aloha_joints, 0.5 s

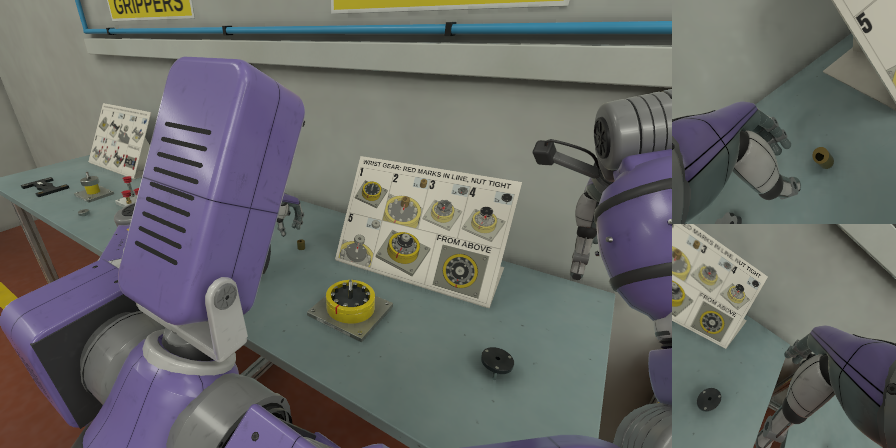R joints 154 61 -74 88 -94 100 -154, 526 -340 1169, 0 0 -100, 100 0 0, 96, tips 15 -12 123, 21 106 124, 4 106 125, -13 107 122. L joints 126 55 -85 68 79 -60 15, 679 383 915, 0 0 -100, -100 -1 0, 40, tips 15 -19 124, 24 -74 125, 6 -74 125, -10 -41 66. Torso joints 306. Base. Camera -48 -334 1463, 71 53 -47, 59 -81 -2
[2.195, 0.963, -1.481, 1.190, 1.379, -1.052, 0.270, 0.41, 0.015, -0.019, 0.124, 0.024, -0.074, 0.125, 0.006, -0.074, 0.125, -0.010, -0.041, 0.066, 2.690, 1.064, -1.294, 1.527, -1.638, 1.738, -2.692, 1.00, 0.015, -0.012, 0.123, 0.021, 0.106, 0.124, 0.004, 0.106, 0.125, -0.013, 0.107, 0.122, 0.306, 0.000, 0.000, 0.000]

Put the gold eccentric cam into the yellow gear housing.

[2.200, 0.956, -1.482, 1.244, 1.348, -1.070, 0.338, 0.42, 0.015, -0.019, 0.124, 0.024, -0.074, 0.126, 0.006, -0.074, 0.125, -0.010, -0.040, 0.066, 2.691, 1.064, -1.293, 1.526, -1.638, 1.738, -2.693, 1.00, 0.015, -0.012, 0.123, 0.021, 0.106, 0.124, 0.004, 0.106, 0.125, -0.013, 0.107, 0.122, 0.305, 0.000, 0.000, 0.000]
